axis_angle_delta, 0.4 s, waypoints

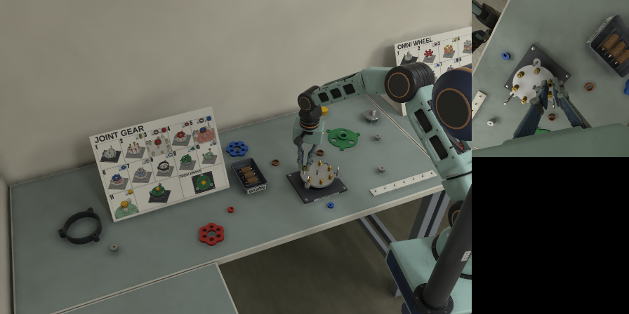R 563 254 94, 1 0 -100, 41 91 1, 12. Base. Camera -590 662 1224, 73 -11 -67, -16 -99 -2

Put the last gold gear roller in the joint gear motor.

position: 0.0 0.0 -1.7; gripper: 0.0
